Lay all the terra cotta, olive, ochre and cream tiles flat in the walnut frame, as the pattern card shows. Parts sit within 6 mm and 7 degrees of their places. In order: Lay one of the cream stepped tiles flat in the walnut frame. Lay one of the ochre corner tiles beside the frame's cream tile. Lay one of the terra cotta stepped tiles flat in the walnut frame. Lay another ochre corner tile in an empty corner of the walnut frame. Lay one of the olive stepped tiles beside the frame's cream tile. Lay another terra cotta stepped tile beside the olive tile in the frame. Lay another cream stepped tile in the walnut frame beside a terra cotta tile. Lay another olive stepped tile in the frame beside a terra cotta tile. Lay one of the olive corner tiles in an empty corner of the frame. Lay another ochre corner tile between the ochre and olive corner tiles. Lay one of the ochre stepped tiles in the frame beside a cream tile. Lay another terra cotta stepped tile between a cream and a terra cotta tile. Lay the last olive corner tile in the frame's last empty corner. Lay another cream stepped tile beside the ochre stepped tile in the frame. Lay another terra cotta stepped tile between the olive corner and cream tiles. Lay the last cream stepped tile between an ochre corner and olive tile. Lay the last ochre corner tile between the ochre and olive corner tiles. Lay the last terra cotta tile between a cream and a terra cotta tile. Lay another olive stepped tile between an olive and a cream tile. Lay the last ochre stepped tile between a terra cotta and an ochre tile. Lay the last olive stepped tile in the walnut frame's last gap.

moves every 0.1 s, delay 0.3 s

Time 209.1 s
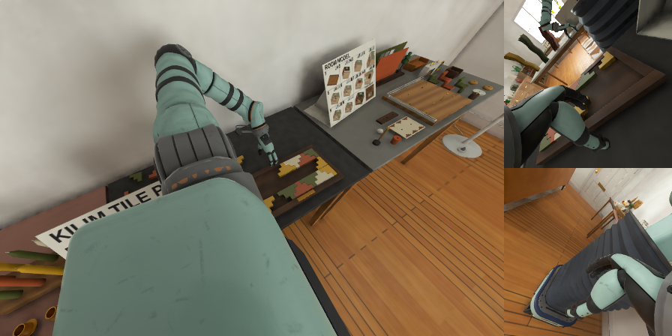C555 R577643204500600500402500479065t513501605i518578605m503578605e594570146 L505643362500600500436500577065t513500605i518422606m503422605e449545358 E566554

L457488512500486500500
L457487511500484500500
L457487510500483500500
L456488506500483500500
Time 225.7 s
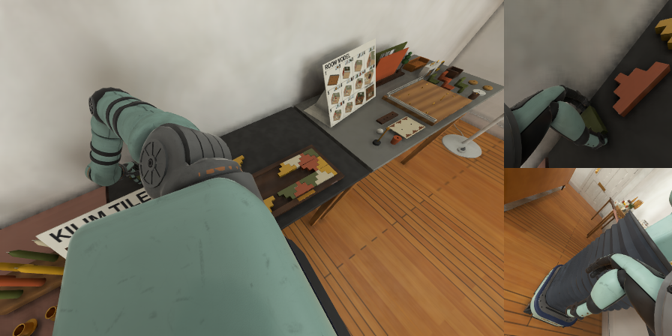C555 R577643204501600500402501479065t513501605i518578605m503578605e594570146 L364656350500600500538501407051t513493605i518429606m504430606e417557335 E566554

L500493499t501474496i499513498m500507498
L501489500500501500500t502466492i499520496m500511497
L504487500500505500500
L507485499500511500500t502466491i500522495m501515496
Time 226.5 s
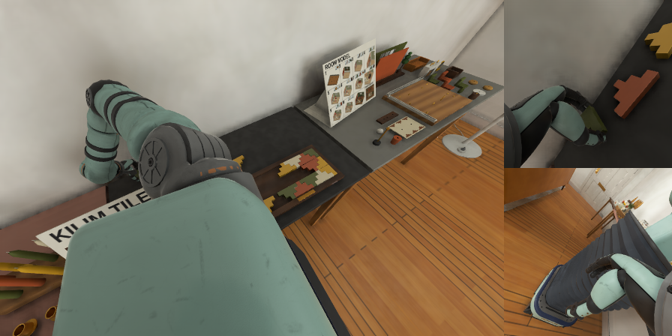C555 R577643204501600500402501479065t513501605i518578605m503578605e594570146 L366650350499600500526501403047t513491605i518432605m503432606e418554336 E566554

L536493500500537499500
L538497501500537499500
L539499501500537499500
L539498502500537499500
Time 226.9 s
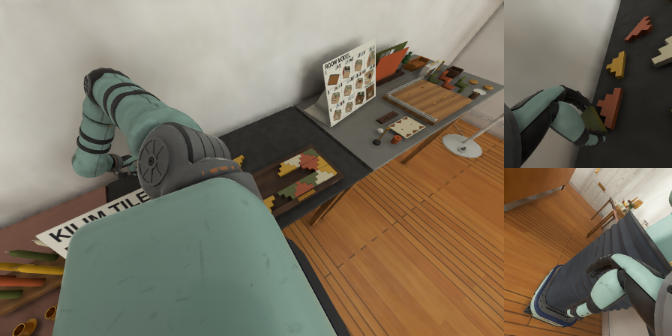C555 R577642204501600500402501479065t513501605i518578605m503578605e594569146 L378643350500600500477500403047t512491605i518432605m504432606e419549339 E566554

L540498502500538499500
L540499502499538500500
L540499503499537500500
L540498504499537499500t504466491
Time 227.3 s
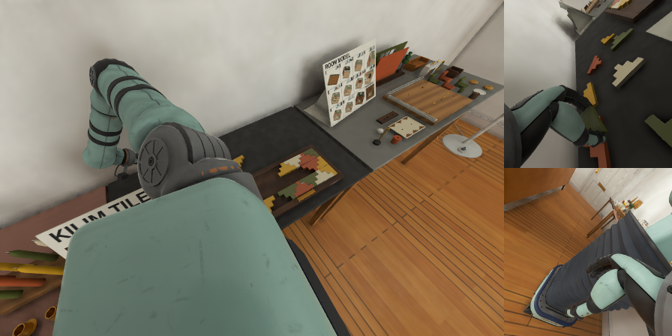C555 R577642204501600500402501479065t513501605i518578605m503578605e594569146 L394643351500600500429500430047t512491605i518432605m504432606e423546342 E566554

L539498504500538499500
L539498504500538499500
L539498505499537500500
L539498506499537500500
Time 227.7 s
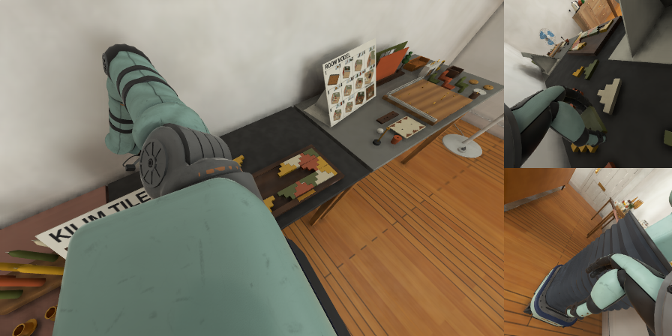C555 R577642204501600500402501479065t513501605i518578605m503578605e594569146 L412643352499600500402499479047t513491605i518432605m504432606e430542347 E566554

L539498506500537500500
L539498506500537500500
L539498506499537500500
L539498505499537500500
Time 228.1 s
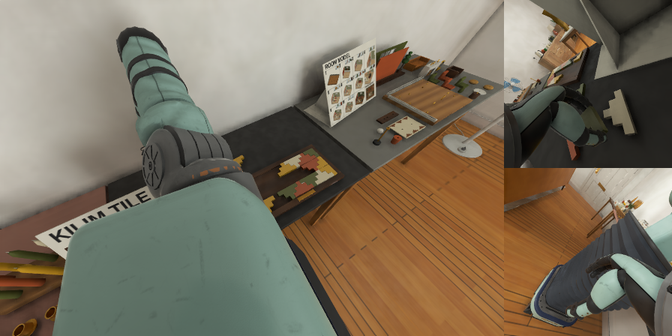C555 R577642204500600500402501479065t513501605i518578605m503578605e594569146 L428643355500600500406500534046t514491605i518432605m504432605e439537352 E566554

L539498502500537500500
L539498499500538500500
L539498495500537500500
L538499492500537500500
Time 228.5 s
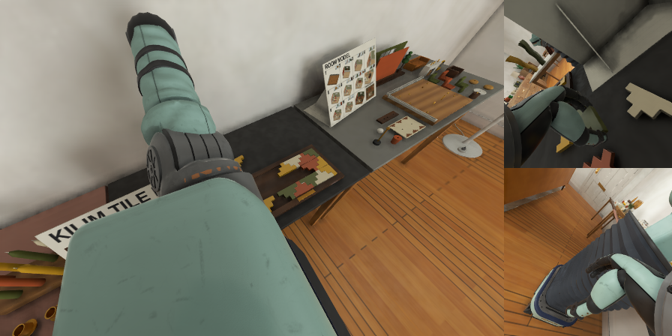C555 R577642204500600500402500479065t513501605i518578605m503578605e594569146 L445643357500600500439500579046t514492605i518432605m504432605e446532354 E566554

L537498488500537500500
L537498486500536500500
L536498485500537499500
L535499484500537500500
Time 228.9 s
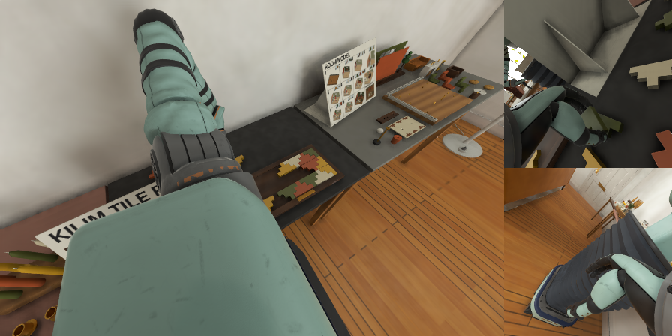C555 R577642204500600500402500479065t513501605i518578605m503578605e594569146 L461643354499600500491500600047t514492605i518432605m504432605e449531356 E566554

L534499483500536500500
L534500483501536500500
L531502484501534500500
L527503486500530500500e521530507
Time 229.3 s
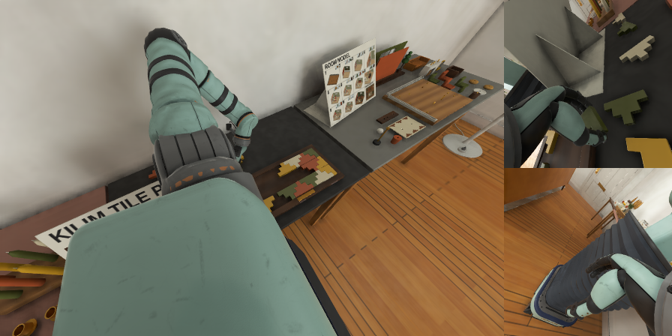C555 R577642204500600500402500479065t513501605i518578605m503578605e594569146 L478643348500600499545501589046t514492605i518432605m504432605e449539357 E566554

L520502489500522500500e519521505
L514501492500515500500
L506500495500508500500
hold
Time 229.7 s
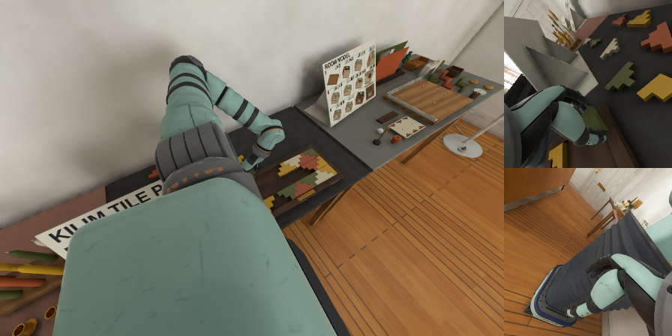C555 R577642204500600500402500479065t513501605i518578605m503578605e594569146 L490644342500600500582500558046t514492605i518432605m504432605e455554360 E566554

hold
hold
hold
Lt501466491i499521496
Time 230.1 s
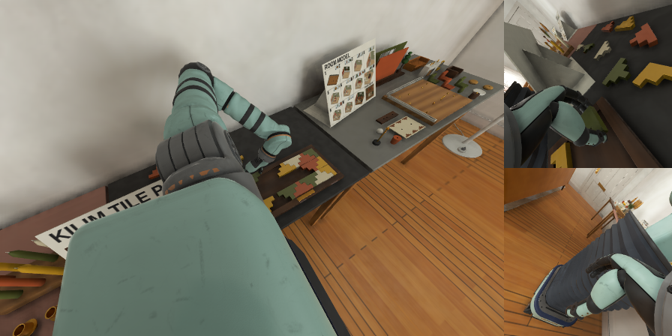C555 R577643204500600500402500479065t513501605i518578605m503578605e594569146 L493645340500600500587500549047t514492605i518432605m504432605e459558361 E566554

L499498499
L498498499
hold
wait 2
L499502499496501497500
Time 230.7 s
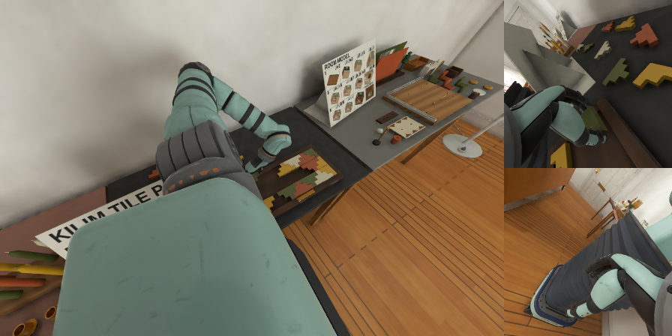C555 R577643204500600500402500479065t513501605i518578605m503578605e594569146 L493644340500600500587500549047t513492605i518432605m504432605e458558361 E566554

L499505499492502494500
L499504499494501496500
L499503499
L499505499
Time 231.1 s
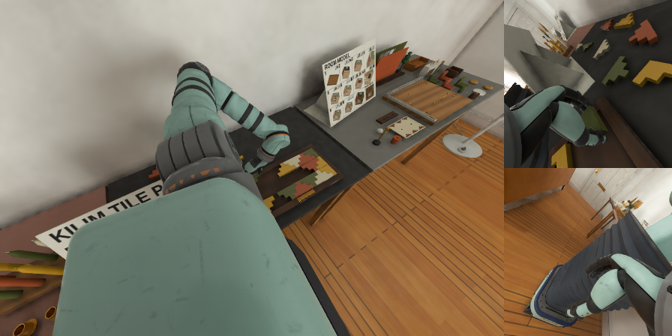C555 R577643204500600500402500479065t513501605i518578605m503578605e594569146 L493646340503600496587500548047t513492605i518432605m504432605e458558361 E566554

L499507499
L500505499500500499500
L500502499
L499501499
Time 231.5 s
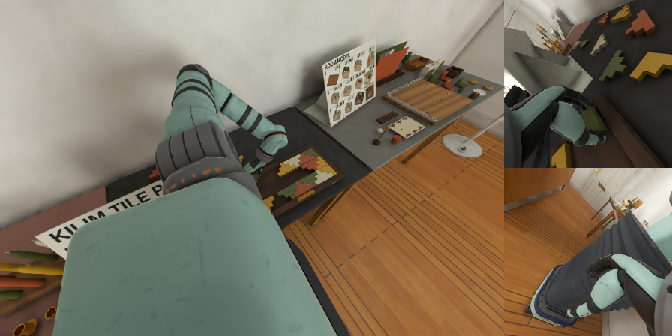C555 R577643204500600500402500479065t513501605i518578605m503578605e594569146 L493648340505600492588500548047t513492605i518432605m504432605e457559361 E566554

L498500500t501474495i499516497m500511497
L498500500t500491499i500505499m500504499
Lt500501500i500499500m500499500
Lt500501500i500498500m500498500
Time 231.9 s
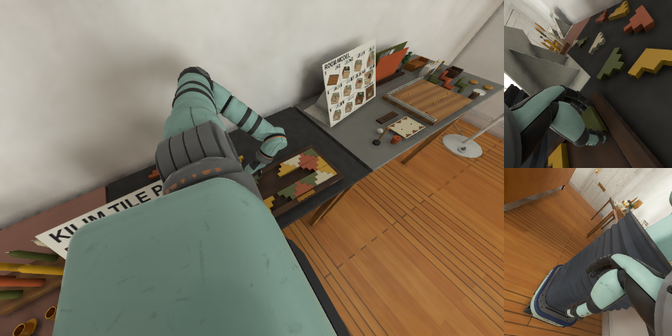C555 R577643204500600500402500479065t513501605i518578605m503578605e594569146 L493650340506600492588499548047t513492605i518432605m504432605e457560361 E566554

L499497499t500501500i500498500m500498500
L499492499t500501500i500497500m500497500
L498486500t500505500i500494500m500495500
L493483500502498501500t500507500i500491500m500491500
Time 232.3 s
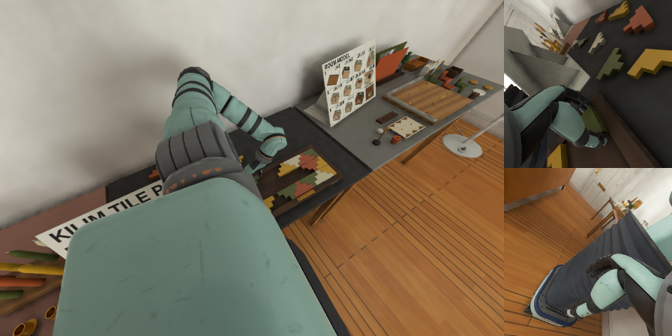C555 R577643204500600500402500479065t513501605i518578605m503578605e594569146 L492650340505600492588499548051t513495604i518431605m504431605e457560361 E566554

L485483500503495502500t500505500i500493500m500493500
L470489503503492503500t500502500
L456494507503488503500
L446497512503485503500t500499500
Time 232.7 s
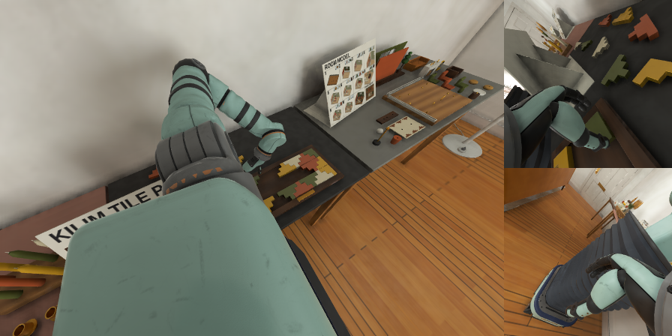C555 R577643204500600500402500479065t513501605i518578605m503578605e594569146 L490645340505600494586499550063t513500604i518424605m504424606e456555361 E566554

L441498516503484503500i499500500
L440498518501483502500
L439498517500482501500
L438498512501482500500
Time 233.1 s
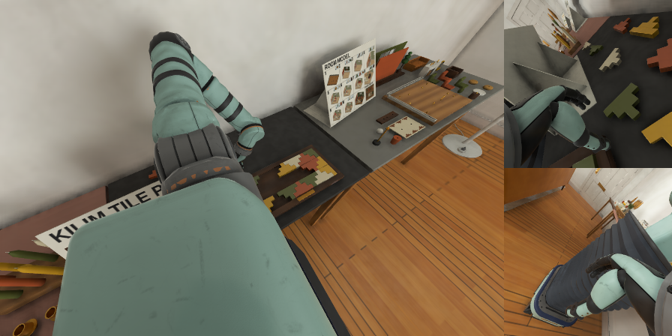C555 R577643204500600500402500479065t513501605i518578605m503578605e594569146 L470643345501600499575500566066t513500604i518422605m504422605e450541358 E566554

L437498504501481500500
L438497494500480500500
L439497485500480500500
L441498477500479500500
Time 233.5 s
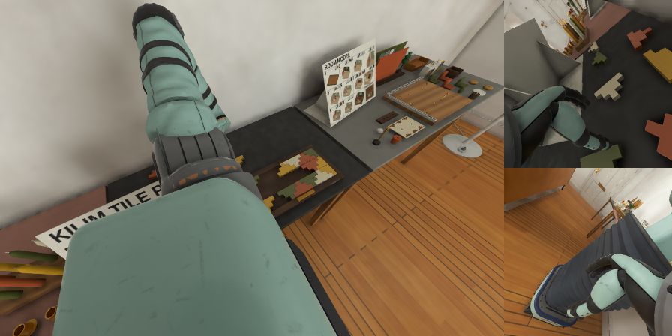C555 R577643204500600500402500479065t513501605i518578605m503578605e594570146 L444643351500600500554500584066t513500604i517422605m504421605e450529355 E566554

L443498470500478500500
L446498466500477500500
L449498463500477500500
L451499460500476500500
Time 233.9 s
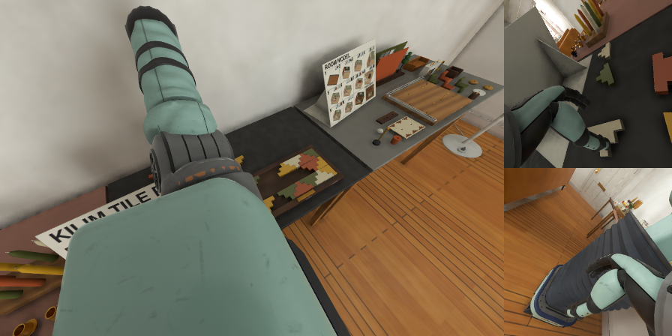C555 R577643204500600500402500479065t513501605i518578605m503578605e594570146 L417643344500600500525500597066t513500604i517422605m504421605e447530354 E566554

L451499459500476501500
L453498457501475501500
L455499457501475500500
L459503459501477500500
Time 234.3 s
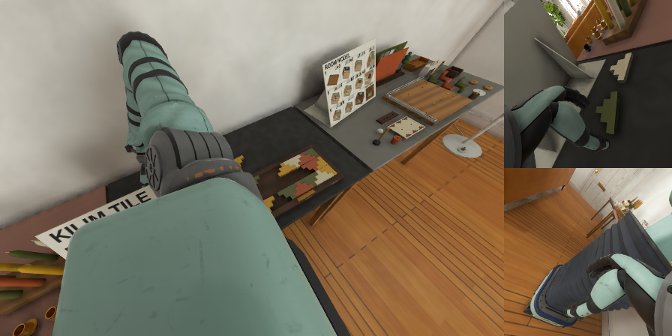C555 R577643204500600500402500479065t513501605i518578605m503578605e594570146 L395643327500600499489501599066t513500604i517422605m504421605e438538352 E566554

L465508464500479500500
L474508473500484500500
L484507482500489501500
L493504491500494501500
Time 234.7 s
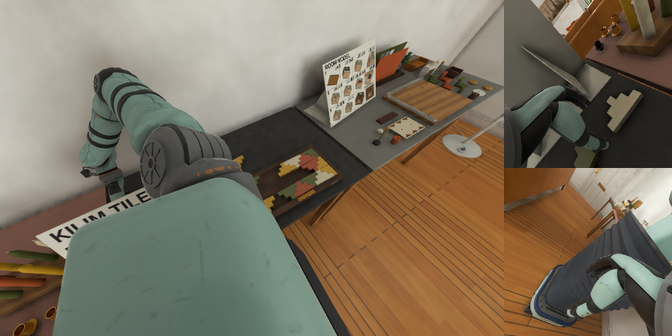C555 R577643204500600500402501479065t513501605i518578605m503578605e594570146 L376644310500600500454500589066t513500604i517422605m504421605e422550341 E566554

L499500497
hold
hold
hold
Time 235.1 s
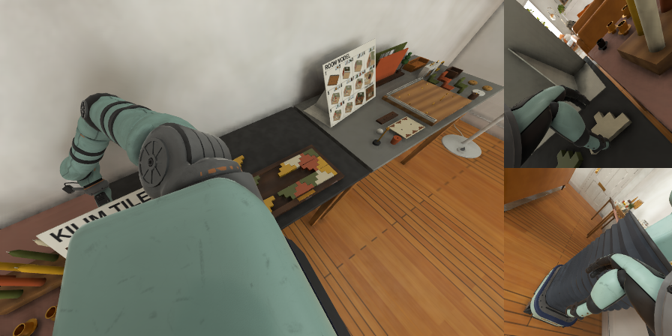C555 R577643204501600500402501479065t513501605i518578605m503578605e595570147 L370647303500600499442501581065t513500604i517422605m504421605e414558331 E566554

hold
hold
L501498500
hold
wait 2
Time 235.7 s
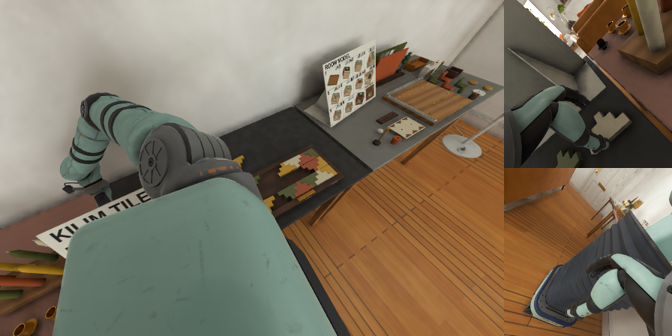C555 R577643204501600500402501479065t513501605i518578605m503578605e594570147 L370647303500600500442500581065t513500604i517422605m504421605e414558331 E566554

L501508499501500500500
L500517499501501500500
L500516500501501500500
L501512500t500497500i500504500m499503500
L501507500t500491500i500509500m499508500
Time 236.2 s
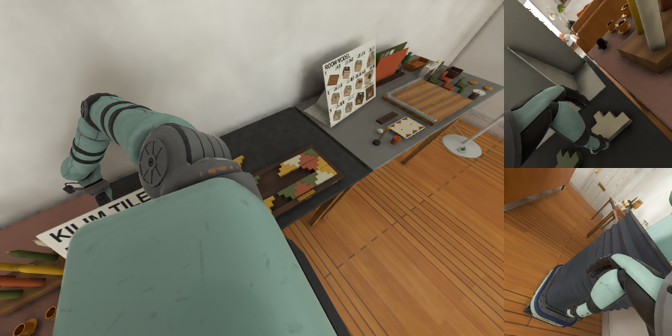C555 R577643204500600500402501479065t513501605i518578605m503578605e594570147 L370649303500600500442500581065t513500604i517422605m504421605e414559331 E566554

L500503499t500488500i500513500m500512500
Lt500488500i500513500m500512500
Lt500501500m500512500
Lt500494500i500503500m500501499
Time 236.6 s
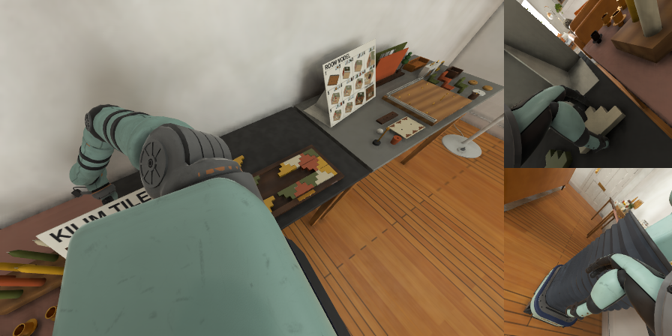C555 R577643204501600500402501479065t513501605i518578605m503578605e595570146 L370655303500600501443500582060t513497604i517425605m503424605e413564328 E566554

L500498500t501479498i500509499m500503499
L501493500t502464493i500515497m500504498
L501488500t503464492i500519496m500509498
L503483503t503465491i500522495m500512497
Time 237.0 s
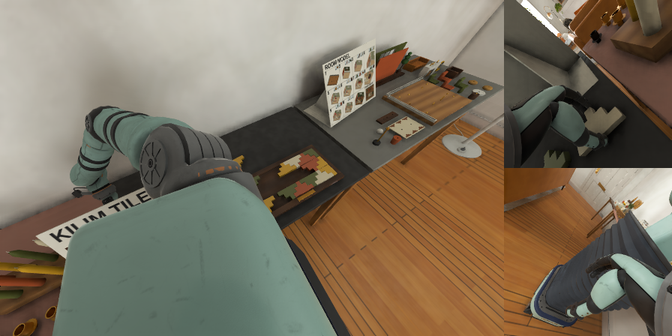C555 R577643204500600500402501479065t513501605i518578605m503578605e594570147 L370655303500600501442499582049t513496604i517434605m503434606e413564328 E566554

L507479507i499523495m500513497
L514476515
L521475524499501500500i499523495
L532484534
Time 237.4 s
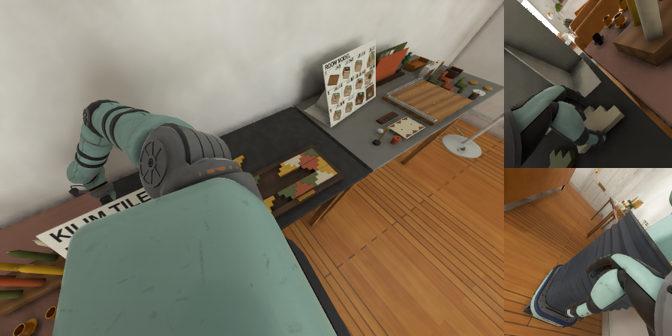C555 R577643204501600500402501479065t513501605i518578605m503578605e595570147 L370651304500600501442499582047t513491605i518431605m503431605e414560330 E566554

L541494541
L547498542499501499500
L550498539
L552498536500501499500
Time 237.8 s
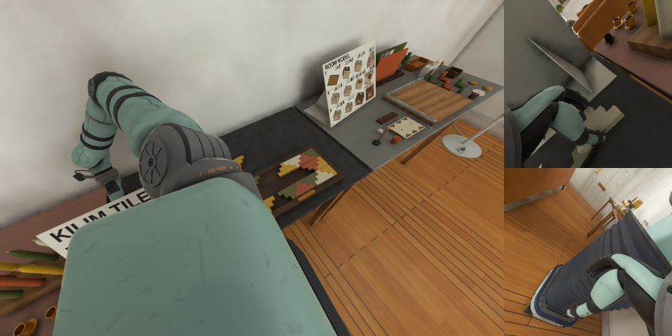C555 R577643204501600500402501479065t513501605i518578605m503578605e595570147 L379643314499600500443499582047t513491605i517432605m503431605e421550340 E566554

L553499534
L555499530500501500500
L556498528
L557498525
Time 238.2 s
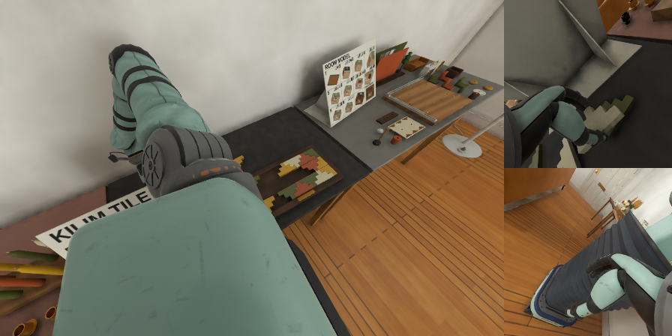C555 R577643204501600500402501479065t513501605i518578605m503578605e594570146 L400643332500600500445500583047t513491605i517432605m503431605e434541350 E566554

L558498522500501499500
L559498519
L559499517
L560499514500501499500
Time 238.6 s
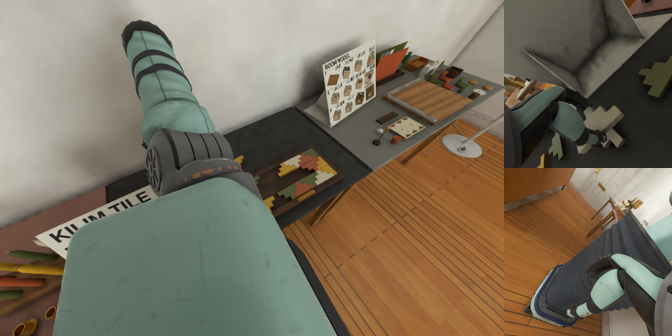C555 R577643204500600500402500479065t513501605i518578605m503578605e594570146 L425643345499600500446500584047t513491605i517432605m503431605e443534354 E566554

L561498512
L561498509
L561498506500501500500
L561498503
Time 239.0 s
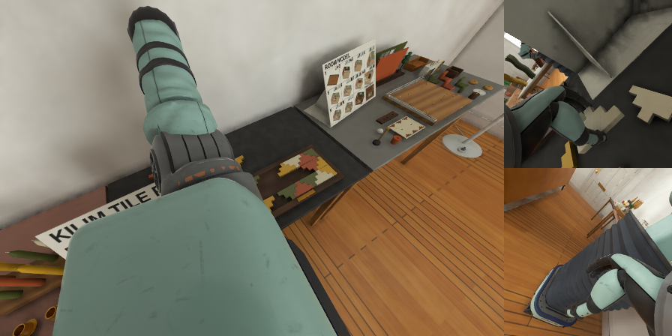C555 R577643204500600500402500479065t513501605i518578605m503578605e594570146 L451643353499600500447500585047t513491605i517432605m503431605e448530355 E566554

L562498499
L561498495501500499500
L560498491
L554500486500501499500
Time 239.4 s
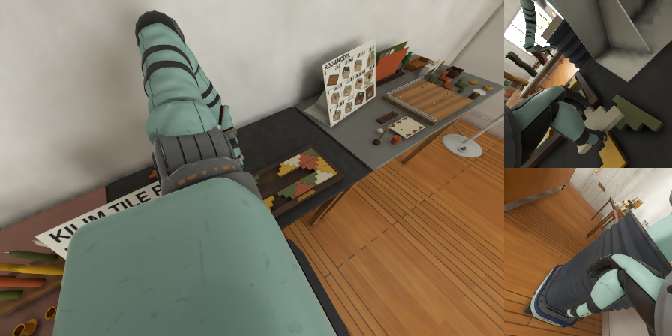C555 R577643204500600500402500479065t513501605i518578605m503578605e594570146 L478643356499600499449500586047t513491605i517432605m503431605e449533356 E566554

L547503483e512525507
L533502483e514518506
L520501485
L509500491
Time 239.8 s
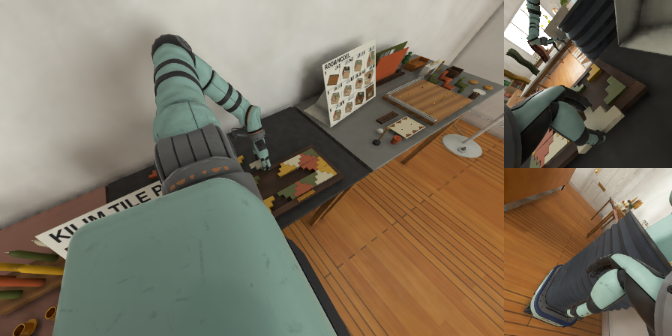C555 R577643204500600500402500479065t513501605i518578605m503578605e594569146 L504643353500600500450500587047t513491605i517432605m503431605e451544359 E566554

L502498497
hold
Lt501466491m501512497
hold
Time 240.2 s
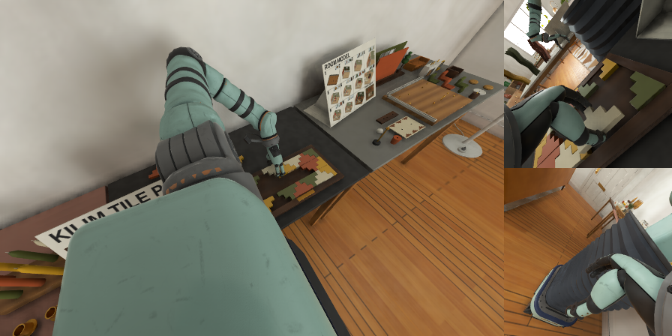C555 R577643204500600500402500479065t513501605i518578605m503578605e594569146 L515645348500600500450500587047t513491605i517432605m503431605e455549361 E566554

hold
L499498498
hold
hold
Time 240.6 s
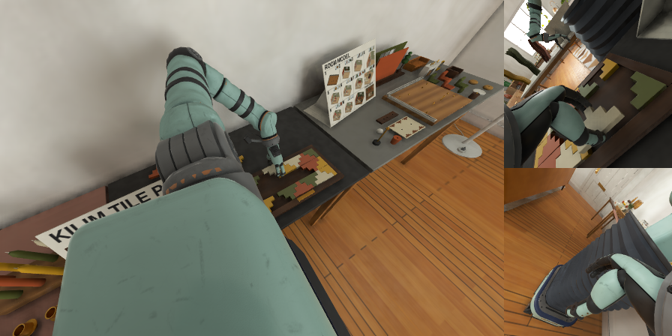C555 R577643204500600500402500479065t513501605i518578605m503578605e594569146 L515645348500600500450500587047t512491605i517432605m503431605e455549361 E566554

hold
L499503499500500502500
L498507499499500503500t504466491
L499508500
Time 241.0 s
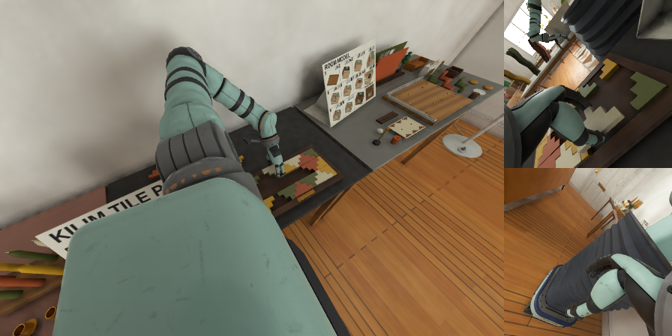C555 R577643204500600500402500479065t513501605i518578605m503578605e594569146 L515644347500600500450500587047t512491605i518432605m503431605e455549361 E566554

L499506499
L499504498
L500503498
L500502498
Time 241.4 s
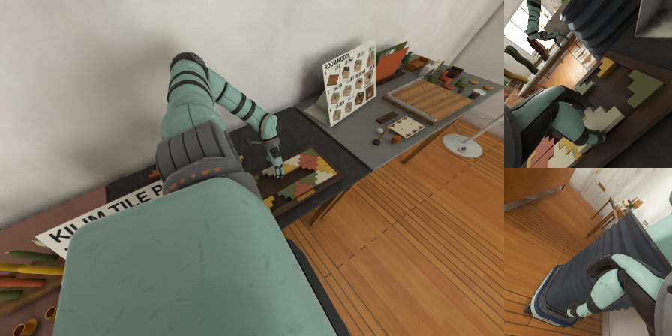C555 R577643204500600500402500479065t513501605i518578605m503578605e594569146 L514648347497600499450500587047t512491605i518432605m503431605e456552361 E566554

L500501499
L500500501
L501500502t502474495i499518497m500509499
Lt501491500i500506500m500503500
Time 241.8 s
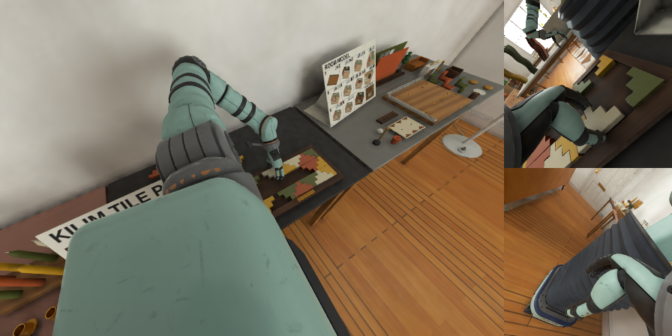C555 R577643204500600500402500479065t513501605i518578605m503578605e594569146 L514650347497600499450500587047t513491605i518432605m503431605e456554361 E566554

Lt500501500i500499500m500499500
Lt500501500i500499500m500499500
L499497500t500501500i500498500m500498500
L499491500t500502500i500498500m500498500
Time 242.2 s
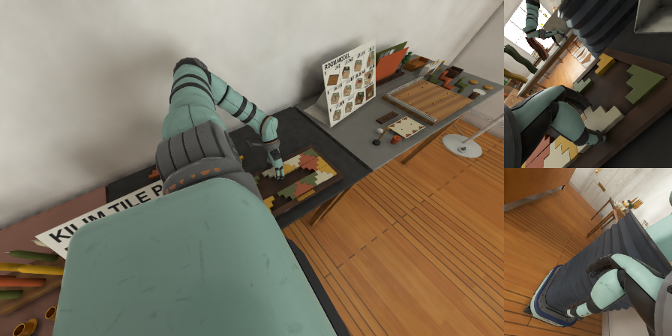C555 R577643204500600500402500479065t513501605i518578605m503578605e594570146 L515650348497600499450500587048t513492605i518431606m503430606e457555361 E566554

L499486500500499500500t500506500i500495500m500495500
L498486503500497500500t500509500i500491500m500491500
L496488507501494499500t500506500i500494500m500494500
L492489514501489499500m500497500
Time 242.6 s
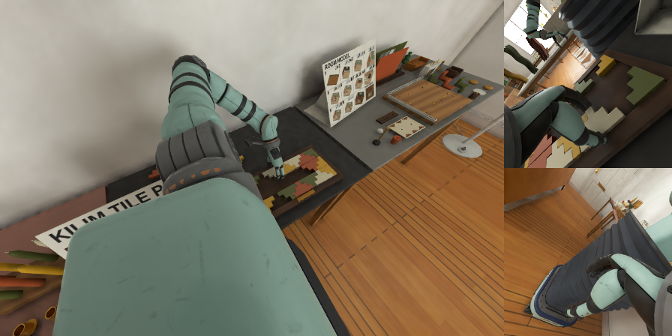C555 R577643204500600500402500479065t513501605i518578605m503578605e594569146 L515648348497600499450500587053t512494605i518428606m503428606e456554361 E566554

L489490521500484499500t500499500
L484494526500481499500
L481497529501479499500
L478498530501477499500
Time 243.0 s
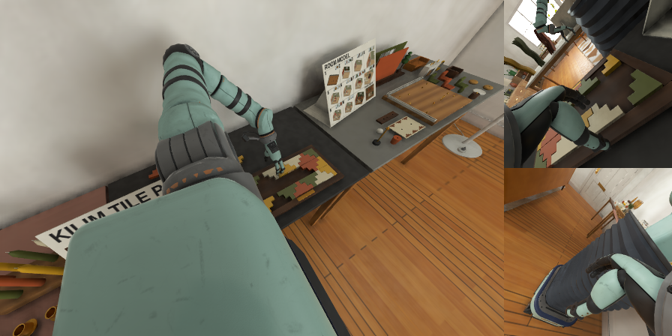C555 R577643204500600500402500479065t513501605i518578605m503578605e594570146 L512643353498600499439500579067t512501605i518421606m503421606e454547360 E566554

L475499529501476499500
L473499526501476500500
L472498524500475500500
L470498521500474500500
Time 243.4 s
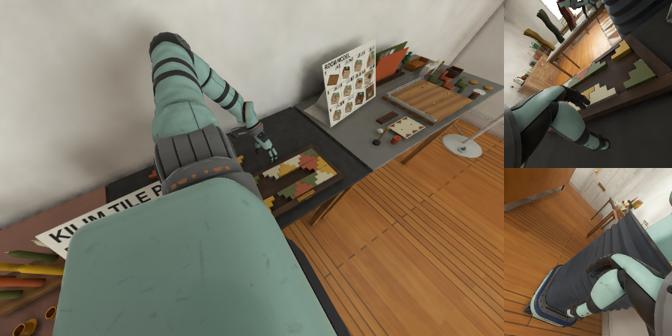C555 R577643204500600500402500479065t513501605i518578605m503578605e594569146 L504643366500600500416500555066t512500605i518421606m503421606e450541358 E566554

L469499519501473500500
L466499516501472500500
L465498512500471499500
L465498509500470499500
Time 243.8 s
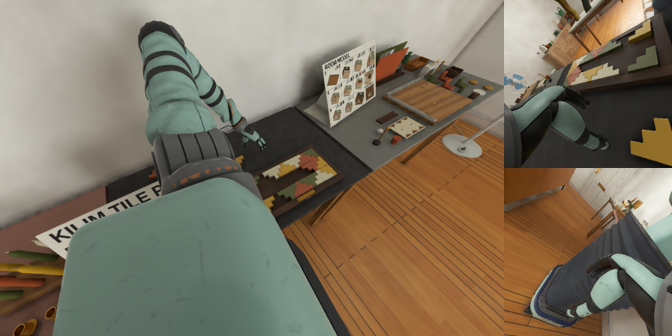C555 R577643204500600500402500479065t513501605i518578605m503578605e594570146 L491643377500600499402500519066t512500605i518421606m503421606e448536356 E566554

L464499507501470500500
L463499504501469500500
L462498501501468500500
L462498498500468500500
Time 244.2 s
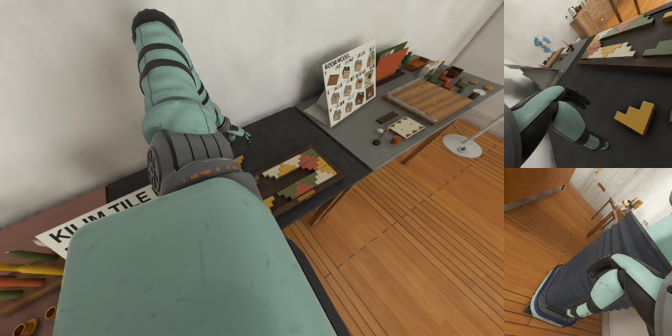C555 R577643204500600500402500479065t513501605i518578605m503578605e594570146 L476643382500600499403500475066t512500605i518421606m503421606e449531355 E566554

L462499495500467500500
L463500492501466500500
L465502489501465500500
L470506486500467500500
